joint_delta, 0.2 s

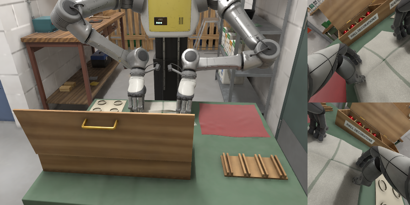R joints 79 43 -124 127 12 -74 137, 511 -104 17, 3 5 -100, 100 -6 3, 43, tips 13 20 134, 25 78 135, 6 79 135, -11 79 131. L joints 41 40 -78 122 8 -82 90, 527 72 17, 3 -5 -100, -100 6 -3, 45, tips 13 -17 134, 25 -79 136, 6 -79 136, -11 -80 131. Torso joints 786. Base. Camera 1416 73 539, -88 -12 -47, -11 99 -3

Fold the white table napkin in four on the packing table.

R499499500499498499501499t501502500i500498500m500497500r500497500 L498501498500495500501507t499505500i500498500m500498499r500498500
